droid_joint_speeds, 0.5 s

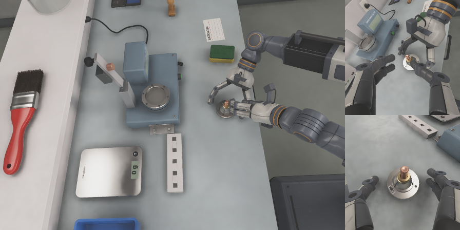R joints 37 75 101 51 -82 -19, 558 -323 21, 44 63 -63, 85 -52 8, 103, tips 0 -61 146, 12 60 147, -12 60 147. L joints -40 85 40 15 -31 40, 530 -277 125, 53 -62 -58, -85 -32 -42, 31, tips 0 25 145, 12 -23 146, -12 -23 146. Torso joints 681. Camera 672 145 889, 8 -46 -88, -99 2 -10

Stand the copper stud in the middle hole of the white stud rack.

[0.00, 0.00, 0.000, 0.00, 0.00, 0.00, 0.43, 0.000, 0.027, 0.000, 0.000, -0.040, 0.000, 0.000, -0.040, 0.000, -0.04, -0.10, 0.049, -0.02, 0.11, 0.03, 0.75, 0.000, 0.000, 0.000, 0.000, 0.000, 0.000, 0.000, 0.000, 0.000, 0.000]
